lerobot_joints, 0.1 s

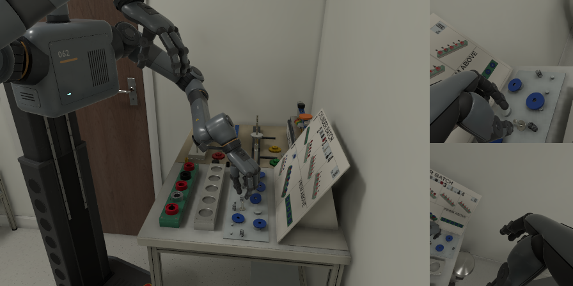R joints 83 65 -40 114 -103 102 -118, 469 -84 489, 0 0 -100, 100 0 0, 96, tips 17 -13 122, 29 106 123, 6 107 125, -18 107 121. L joints 34 48 -62 99 19 -47 57, 599 120 65, 6 -3 -100, -96 27 -7, 9, tips 17 -28 124, 25 -64 125, 6 -44 74, -13 -40 66. Torso joints 791. Base. Camera 907 -680 645, -41 80 -43, 89 46 0
{"right_j1.pos": 83.1, "right_j2.pos": 65.2, "right_j3.pos": -39.8, "right_j4.pos": 114.1, "right_j5.pos": -103.0, "right_j6.pos": 101.9, "right_j7.pos": -118.1, "right_grip.pos": 100, "right_thumb_x.pos": 16.8, "right_thumb_y.pos": -12.7, "right_thumb_z.pos": 121.9, "right_index_x.pos": 29.1, "right_index_y.pos": 106.0, "right_index_z.pos": 123.5, "right_middle_x.pos": 5.6, "right_middle_y.pos": 107.0, "right_middle_z.pos": 124.6, "right_ring_x.pos": -18.0, "right_ring_y.pos": 106.8, "right_ring_z.pos": 121.1, "left_j1.pos": 34.0, "left_j2.pos": 47.7, "left_j3.pos": -62.4, "left_j4.pos": 99.2, "left_j5.pos": 19.4, "left_j6.pos": -47.2, "left_j7.pos": 56.9, "left_grip.pos": 9, "left_thumb_x.pos": 16.9, "left_thumb_y.pos": -28.5, "left_thumb_z.pos": 124.0, "left_index_x.pos": 25.0, "left_index_y.pos": -63.8, "left_index_z.pos": 124.6, "left_middle_x.pos": 5.6, "left_middle_y.pos": -44.0, "left_middle_z.pos": 74.5, "left_ring_x.pos": -13.1, "left_ring_y.pos": -40.2, "left_ring_z.pos": 66.4, "t1.pos": 790.5, "forward.pos": 0.0, "left.pos": 0.0, "turn_left.pos": 0.0}

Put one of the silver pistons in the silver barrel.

{"right_j1.pos": 83.3, "right_j2.pos": 65.2, "right_j3.pos": -39.8, "right_j4.pos": 113.9, "right_j5.pos": -102.9, "right_j6.pos": 102.0, "right_j7.pos": -118.2, "right_grip.pos": 100, "right_thumb_x.pos": 16.8, "right_thumb_y.pos": -12.7, "right_thumb_z.pos": 121.9, "right_index_x.pos": 29.1, "right_index_y.pos": 105.9, "right_index_z.pos": 123.5, "right_middle_x.pos": 5.6, "right_middle_y.pos": 107.0, "right_middle_z.pos": 124.6, "right_ring_x.pos": -18.0, "right_ring_y.pos": 106.8, "right_ring_z.pos": 121.1, "left_j1.pos": 33.5, "left_j2.pos": 47.0, "left_j3.pos": -62.2, "left_j4.pos": 98.8, "left_j5.pos": 17.7, "left_j6.pos": -48.0, "left_j7.pos": 58.4, "left_grip.pos": 10, "left_thumb_x.pos": 16.9, "left_thumb_y.pos": -28.3, "left_thumb_z.pos": 124.0, "left_index_x.pos": 25.0, "left_index_y.pos": -63.9, "left_index_z.pos": 124.6, "left_middle_x.pos": 5.6, "left_middle_y.pos": -44.1, "left_middle_z.pos": 73.8, "left_ring_x.pos": -13.3, "left_ring_y.pos": -40.0, "left_ring_z.pos": 65.8, "t1.pos": 789.1, "forward.pos": -0.2, "left.pos": 0.0, "turn_left.pos": 0.0}
